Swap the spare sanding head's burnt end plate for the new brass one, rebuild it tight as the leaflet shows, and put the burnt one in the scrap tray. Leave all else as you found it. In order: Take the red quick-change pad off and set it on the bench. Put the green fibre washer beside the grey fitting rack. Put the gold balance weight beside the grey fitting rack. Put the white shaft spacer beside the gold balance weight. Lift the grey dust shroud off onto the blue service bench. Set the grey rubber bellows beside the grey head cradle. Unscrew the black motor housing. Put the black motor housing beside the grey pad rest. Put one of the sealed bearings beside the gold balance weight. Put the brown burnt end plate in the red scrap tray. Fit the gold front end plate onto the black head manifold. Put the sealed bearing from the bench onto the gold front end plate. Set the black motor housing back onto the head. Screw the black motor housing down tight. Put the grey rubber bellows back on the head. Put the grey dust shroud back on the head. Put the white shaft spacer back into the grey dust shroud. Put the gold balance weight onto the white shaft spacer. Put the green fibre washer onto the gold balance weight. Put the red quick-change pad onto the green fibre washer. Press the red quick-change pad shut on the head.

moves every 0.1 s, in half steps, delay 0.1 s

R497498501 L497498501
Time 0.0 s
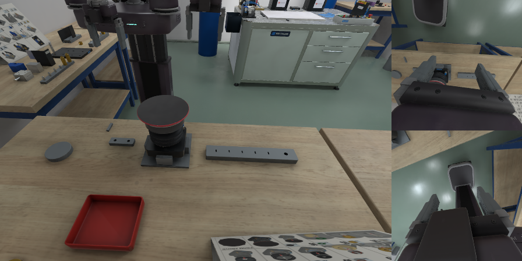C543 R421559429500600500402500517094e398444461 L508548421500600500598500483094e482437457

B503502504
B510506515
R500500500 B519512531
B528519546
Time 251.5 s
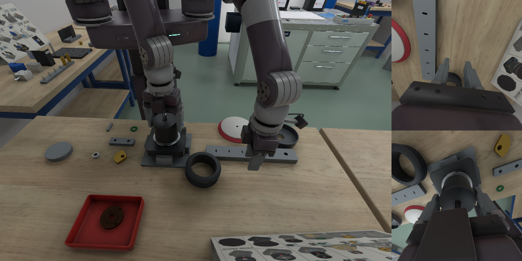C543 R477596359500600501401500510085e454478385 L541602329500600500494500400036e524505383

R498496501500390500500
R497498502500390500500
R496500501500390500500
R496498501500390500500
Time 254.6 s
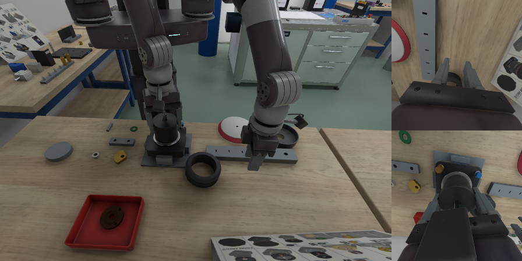C543 R477596358500600500598500520077e454478384 L541603329500600500494500400036e524505383

R500500503500604500500
R500500503500604500500
R500500503500606500500
R500500503500606500500
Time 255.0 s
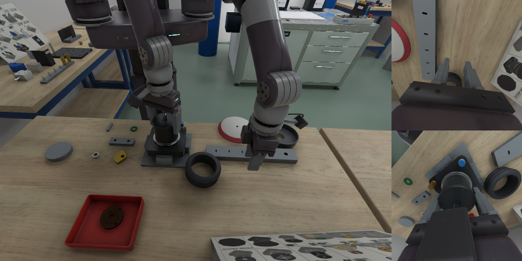C543 R477596358500600499585500447077e454478384 L541602329500600500494500400036e524505383

R501498502500606500500
R501498502500604500500
R501498502500604500500
R501498502500606500500
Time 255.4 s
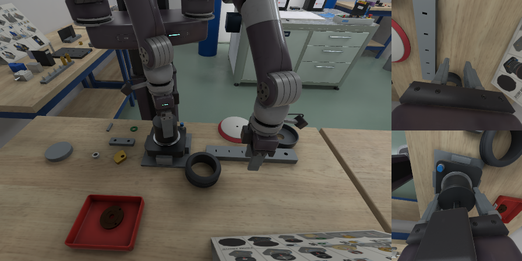C543 R477596359499600500523500403077e454478384 L541602329500600500494500400036e524505383

R501498502499606498500
R501498502499606498500
R501498502499598498500
R501498502499562498500
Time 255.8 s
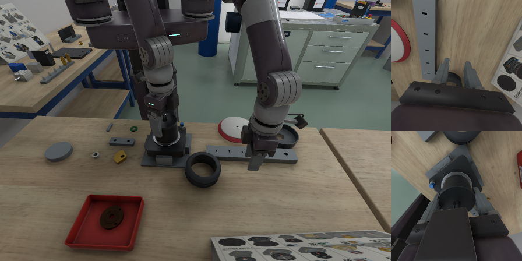C543 R477596359499600500448500414077e454478384 L541602329500600500494500400036e524505383

hold
R500498500500504500500
hold
hold
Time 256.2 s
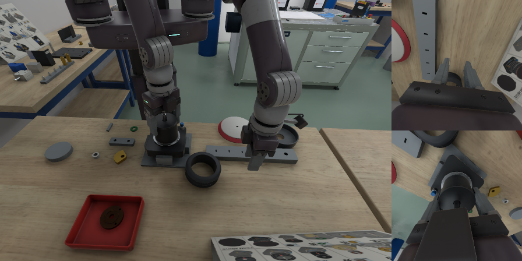C543 R477596359499600500427500431077e454478384 L541602329500600500494500400036e524505383

hold
R501498502500536500500
R501498502500574500500
R501500502500588500500
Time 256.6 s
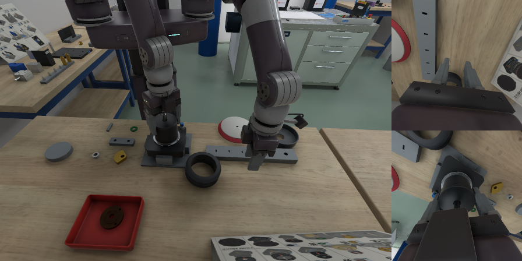C543 R477596359499600500416500446077e454478384 L541602329500600500494500400036e524505383

R500500500500588500500
R501498502500588500500
R501498502500588500500
R501498502500588500500
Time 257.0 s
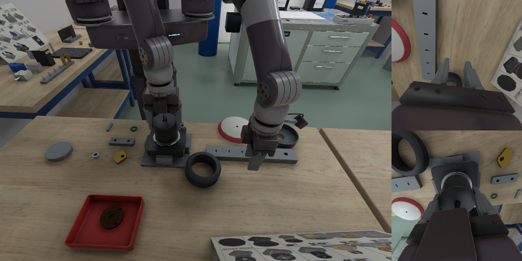C543 R477596359500600501400500499077e454478384 L541602329500600500494500400036e524505383

R500498500500588500500
R500498500500590500500
R498498501500590500500
R498498501500588500500
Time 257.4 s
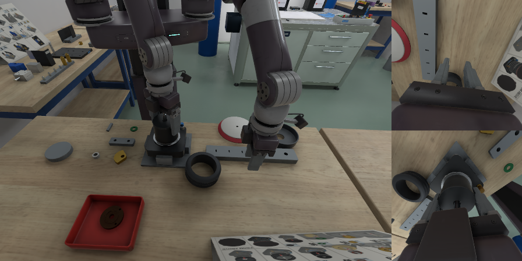C543 R477596359500600501426500567077e454478384 L541602329500600500494500400036e524505383

R497498502500588500500
R497498502500588500500
R497498502500588500500
R498498501500588500500
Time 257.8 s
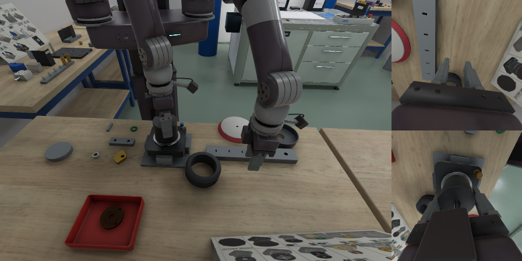C543 R477597359500600500482500598077e454478384 L541603329500600500494500400036e525505383

R500496503500582500500
R500496503500550500500
R500496503500518500500
hold
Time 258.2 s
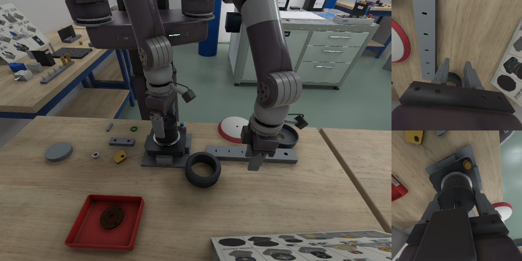C543 R477597359500600500528500596077e454478384 L541603329500600500494500400036e524505383

hold
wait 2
R500496503500500500514
R500496503500500500508
hold
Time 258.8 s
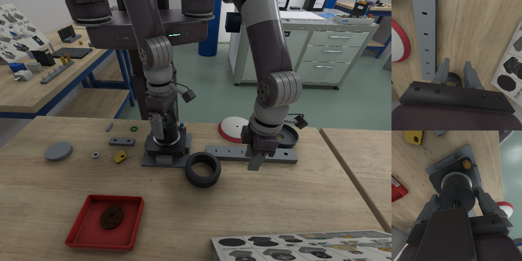C543 R477596359500600500529500596091e454478384 L541602329500600500494500400036e524504383

hold
hold
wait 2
R497500502500454500500
R498500501500408500500
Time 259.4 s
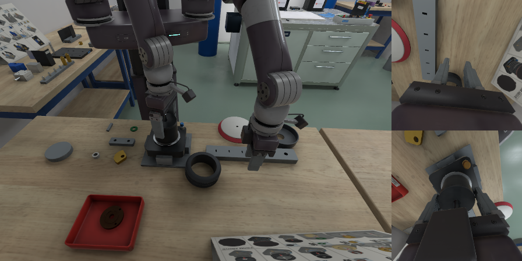C543 R477596359500600500529500596085e454478384 L541603329500600500494500400036e524505383

R498498501500390500500
R498498501500390500500
R497498500500390500500
R497500500500390500500
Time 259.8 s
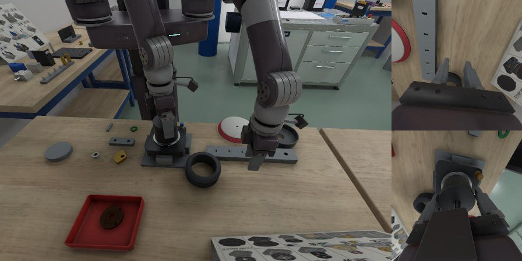C543 R477596359500600500457500590085e454478384 L541603329500600500494500400036e524505383

R498500501502390499500
R498498501502390499500
R498498501500390500500
R497498502499390498500
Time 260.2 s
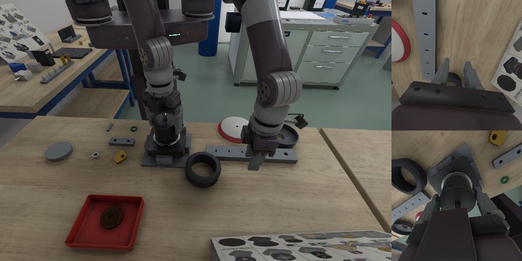C543 R477597358500600501405500531085e454478383 L541603329500600500494500400036e524505383

R498498504500390500500
R498498501500390500500
R498500501500388500500
R498500501500388500500
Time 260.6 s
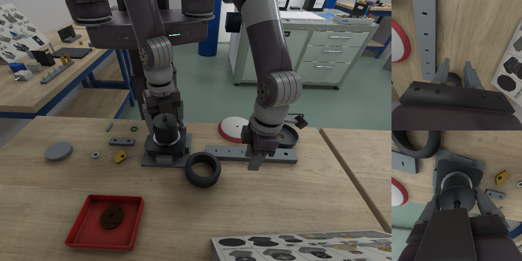C543 R477597359500600500412500452085e455478384 L541602329500600500494500400036e524505383

R498500501500390500500
R498498501500390500500
R498498501500390500500
R498498501500390500500
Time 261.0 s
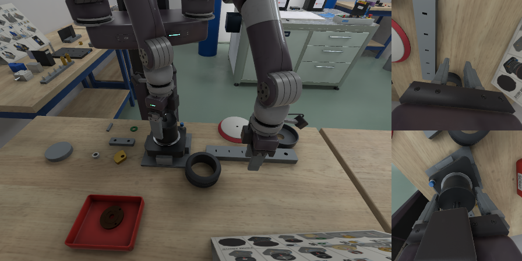C543 R477597358500600500476500403085e455478383 L541603329500600500494500400036e524505383

R500498503500390500500
R500498503499390498500
R500498503499390498500
R498498501500388500500
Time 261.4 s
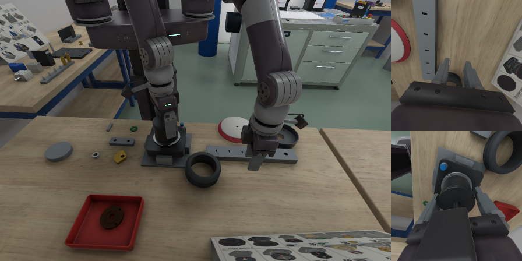C543 R477597358500600500554500416085e455478384 L541603329500600500494500400036e524505383

R498498501500388500500
R498498501500390500500
R500498503500390500500
R500498503500398500500
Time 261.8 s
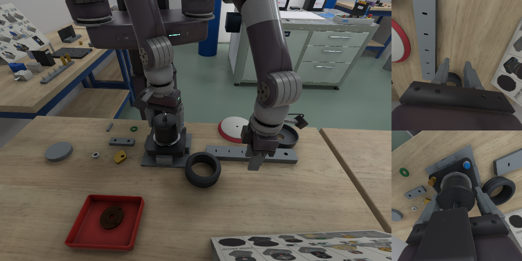C543 R477597358500600500598500482085e455478383 L541603329500600500494500400036e524505383

R500498503499434498500
hold
hold
R498498501500502500460
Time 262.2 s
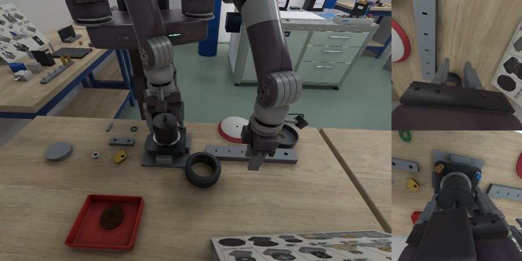C543 R477597359500600500595500531085e455478384 L541603329500600500494500400036e524505383

R498498501500500500460
R500500500500500500460
R501498502498500501490
R501498502498500501490
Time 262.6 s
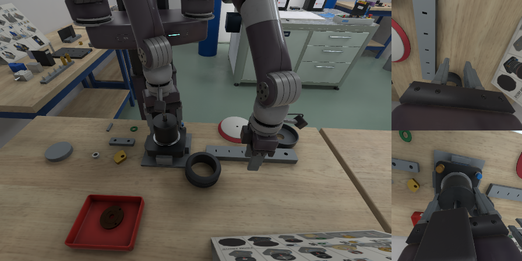C543 R477597359501600500595499531077e455478383 L540602329500600500494500400036e524505383

R501498502498500501490
Re492514509
hold
hold
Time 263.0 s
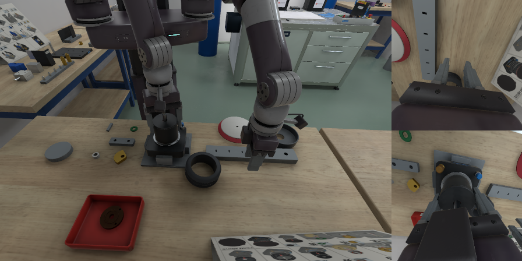C543 R477597359501600500595499531077e454478384 L541602329500600500494500400036e524505383

hold
R501500502498544501500
R500500503498586501500
R500500503500604503500
